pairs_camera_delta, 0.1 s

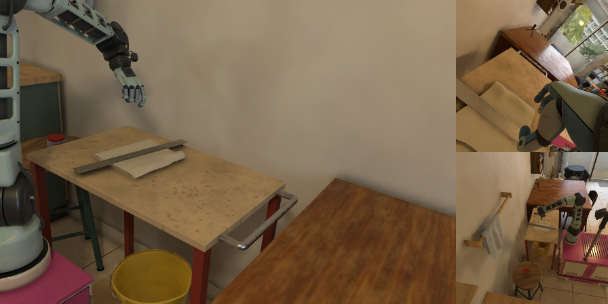R -293 -146 1151, -10 92 38, 74 32 -59, 31, tips 13 9 91, 13 70 91, 5 36 62, -8 34 55, -18 33 50. Camera 1304, 10 -92 -38

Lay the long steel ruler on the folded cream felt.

done
